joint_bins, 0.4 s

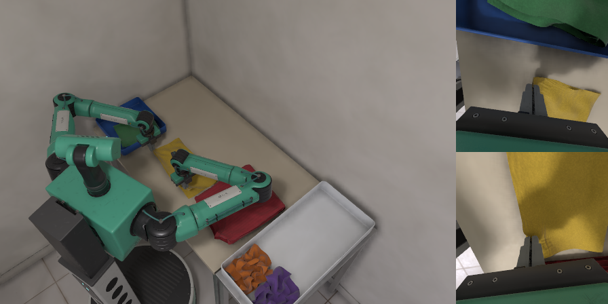R joints 86 30 -101 126 -101 81 25, 405 -67 44, 0 0 -100, 95 -30 0, 2. L joints 82 50 -94 118 -99 84 -39, 497 211 45, 0 0 -100, 95 -30 0, 2. Torso joints 599. Base. Camera -299 -758 1543, 52 33 -79, 54 -84 0

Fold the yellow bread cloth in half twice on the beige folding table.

129 129 129 128 130 128 127 10 129 128 129 127 129 129 127 0 128 128 128 128
